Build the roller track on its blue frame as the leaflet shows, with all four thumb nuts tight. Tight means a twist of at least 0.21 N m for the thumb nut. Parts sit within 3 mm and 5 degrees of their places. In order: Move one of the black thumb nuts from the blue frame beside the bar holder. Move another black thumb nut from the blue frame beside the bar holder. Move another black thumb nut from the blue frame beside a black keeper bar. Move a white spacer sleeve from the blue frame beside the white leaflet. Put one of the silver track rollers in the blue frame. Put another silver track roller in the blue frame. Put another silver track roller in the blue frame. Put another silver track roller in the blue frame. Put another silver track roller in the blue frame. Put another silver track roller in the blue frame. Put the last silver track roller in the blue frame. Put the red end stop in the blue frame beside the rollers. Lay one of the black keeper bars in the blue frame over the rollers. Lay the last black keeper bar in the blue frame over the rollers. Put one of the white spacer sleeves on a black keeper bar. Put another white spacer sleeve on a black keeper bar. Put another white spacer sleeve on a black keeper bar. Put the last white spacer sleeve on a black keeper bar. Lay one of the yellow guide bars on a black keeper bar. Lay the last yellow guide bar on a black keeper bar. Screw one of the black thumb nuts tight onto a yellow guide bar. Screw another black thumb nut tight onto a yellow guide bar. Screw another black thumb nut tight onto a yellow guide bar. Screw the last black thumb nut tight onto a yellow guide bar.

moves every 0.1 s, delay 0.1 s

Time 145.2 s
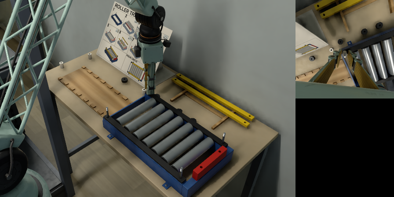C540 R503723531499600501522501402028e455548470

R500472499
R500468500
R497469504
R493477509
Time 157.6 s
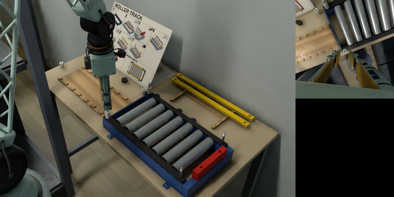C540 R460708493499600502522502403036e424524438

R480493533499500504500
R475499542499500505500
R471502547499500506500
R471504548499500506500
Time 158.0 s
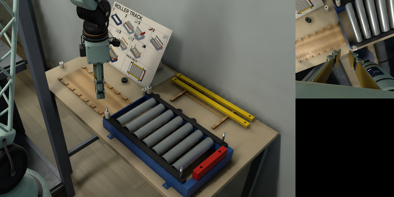C540 R451706506495600500522501402036e422526444

R471506548500500506500
R472508547501500507500
R471510548501500507500
R470510548501500507500
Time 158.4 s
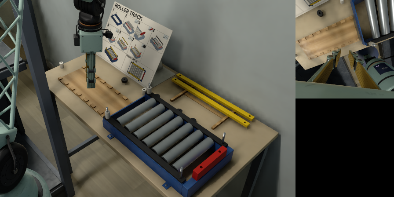C540 R438709528488599497522500403036e421533463

R469510548501500507500
R470510548501501507500
R471511549501501507500
R471511550501500507500
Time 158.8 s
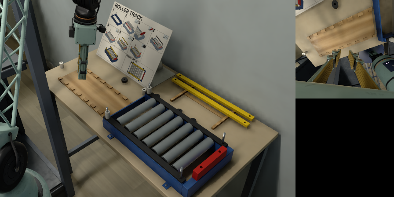C540 R427712546481598495522499402036e420539474

R471510549501500507500
R470510549501501507500
R471510548502501507500
R471511548502501507500
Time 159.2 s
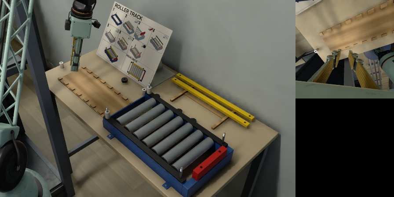C540 R414716568473596493522499402036e417552493

R470511547501501507500
R469512548501501506500
R469513548501500506500
R473513545502500506500
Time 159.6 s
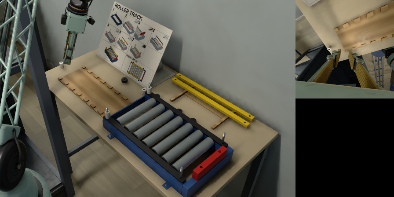C540 R402721588467594492522499403036e414564508

R477515542502501506500
R481516534502501505500
R485517526502501504500
R491515515502501503500
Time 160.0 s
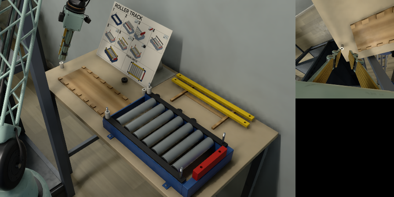C540 R393727602462592491523500403036e412576518

R497512506
R500508501
R500503500
hold
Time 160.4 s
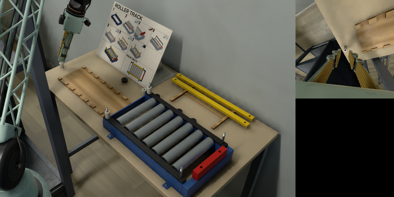C540 R393730604460591492522501402036e413579520

hold
hold
R500506499
R499513499
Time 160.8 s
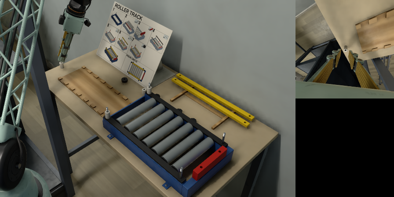C540 R393731604460591493522502402036e413579520

R499519499
R500520500
R500518500
R500513499
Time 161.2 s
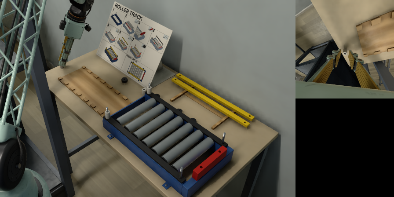C540 R392738604460591493522502402036e413582522

R499505499
hold
R500500500
R501500500500500500477
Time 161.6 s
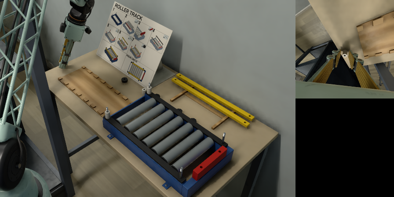C540 R392740603460591493522502402036e413583524

hold
R500500500
hold
hold
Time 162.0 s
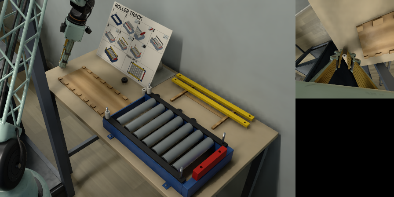C540 R392740603460591493522502402019e413583524

hold
R500500500500500500492
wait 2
R500493499
R502486497
R509480489
R518479479
